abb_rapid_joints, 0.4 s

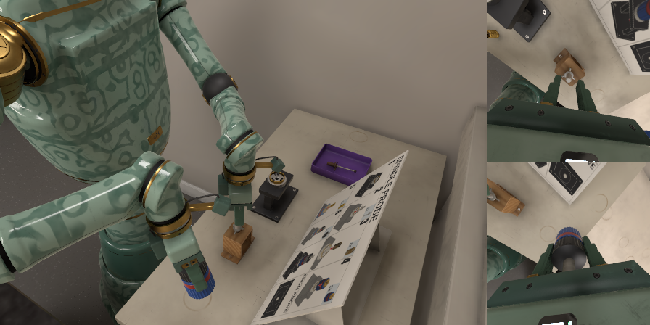R joints 58 65 -73 126 86 -97 -133, 394 -285 190, 25 -3 -97, 67 -72 20, 52. L joints 45 -9 -58 75 79 -131 -47, 399 -81 125, 0 -2 -100, 40 -92 2, 30. Torso joints 467. Base. Camera 587 -573 755, -25 70 -67, 94 35 1
T_ROB_R: MoveAbsJ [58.1,64.6,-72.6,125.8,86.4,-97.5,-133.4], vmax, fine, tool0;
T_ROB_R: g_MoveTo 51.5;
T_ROB_L: MoveAbsJ [44.5,-9.4,-58.0,75.3,79.4,-130.8,-46.9], vmax, fine, tool0;
T_ROB_L: g_MoveTo 30.4;
Set_torso [467.3];
Set_base [0.0,0.0,0.0];

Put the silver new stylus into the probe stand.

T_ROB_R: MoveAbsJ [58.2,64.6,-72.6,125.9,86.5,-97.6,-133.3], vmax, fine, tool0;
T_ROB_R: g_MoveTo 41.4;
T_ROB_L: MoveAbsJ [43.3,-9.2,-59.4,72.9,74.6,-124.7,-51.2], vmax, fine, tool0;
T_ROB_L: g_MoveTo 22.1;
Set_base [0.1,-0.2,0.0];
